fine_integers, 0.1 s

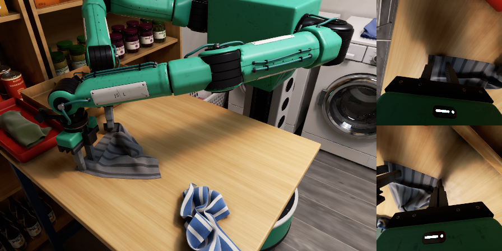R 591 -194 36, 15 16 -98, -61 -76 -22, 3. L 729 -121 14, 0 0 -100, -92 -40 0, 33. Base. Camera 968 486 551, -60 -55 -58, -67 74 -1
59111,-19382,3623,-27691,9817,-1262,258,72913,-12149,1361,-26274,17194,-57,3257,0,0,0

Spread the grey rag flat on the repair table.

59148,-19371,3628,-27683,9824,-1257,361,72665,-12258,934,-26268,17208,-30,2957,3,-1,-2
